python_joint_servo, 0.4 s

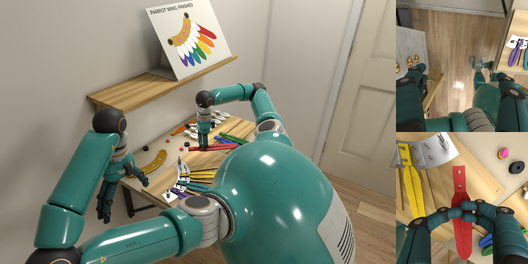R joints 99 84 -47 133 -76 97 -58, 391 -219 69, 1 1 -100, 68 -73 0, 0, tips 0 -9 130, 12 6 131, -12 6 131. L joints 111 102 -27 130 -44 115 -19, 299 288 235, 0 0 -100, 0 -100 0, 126, tips 0 75 145, 12 -74 147, -12 -74 147. Torso joints 311. Base. Camera -172 605 774, 50 -69 -53, -82 -58 -2
right.servo_j([1.728, 1.468, -0.816, 2.327, -1.334, 1.698, -1.004])
right.gripper.move(0.000)
right.move_thumb(0.000, -0.009, 0.130)
right.move_index(0.012, 0.006, 0.131)
right.move_middle(-0.012, 0.006, 0.131)
left.servo_j([1.942, 1.781, -0.464, 2.263, -0.763, 2.011, -0.323])
left.gripper.move(0.126)
left.move_thumb(0.000, 0.075, 0.145)
left.move_index(0.012, -0.074, 0.147)
left.move_middle(-0.012, -0.074, 0.147)
torso.move(0.311)
base.move(0.000, 0.000, 0.000)

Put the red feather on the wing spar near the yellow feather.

right.servo_j([1.801, 1.212, -0.890, 2.284, -1.416, 1.744, -1.007])
right.move_thumb(0.000, -0.002, 0.125)
right.move_index(0.012, 0.001, 0.128)
right.move_middle(-0.012, 0.002, 0.128)
left.servo_j([1.943, 1.781, -0.464, 2.263, -0.762, 2.010, -0.322])
